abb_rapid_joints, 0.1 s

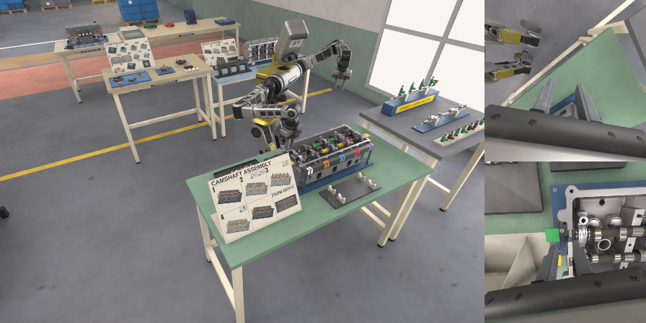R joints 75 90 -64 101 -88 101 29, 350 -484 210, 0 0 -100, 30 95 0, 24. L joints 123 49 -100 116 -64 94 -14, 363 179 292, 0 0 -100, 98 18 0, 34. Torso joints 417. Base. Camera 829 -1565 1042, -46 63 -62, 82 57 -3
T_ROB_R: MoveAbsJ [75.1,90.2,-63.8,101.5,-87.9,101.0,28.7], vmax, fine, tool0;
T_ROB_R: g_MoveTo 24.5;
T_ROB_L: MoveAbsJ [123.0,48.8,-100.2,115.5,-64.2,94.3,-13.7], vmax, fine, tool0;
T_ROB_L: g_MoveTo 33.9;
Set_torso [416.8];
Set_base [0.0,0.0,0.0];

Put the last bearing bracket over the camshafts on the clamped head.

T_ROB_R: MoveAbsJ [76.9,102.2,-67.8,108.3,-84.6,98.0,8.8], vmax, fine, tool0;
T_ROB_L: MoveAbsJ [123.5,48.7,-99.9,115.1,-63.7,94.8,-13.9], vmax, fine, tool0;
Set_torso [412.2];
Set_base [-0.1,-0.1,0.0];
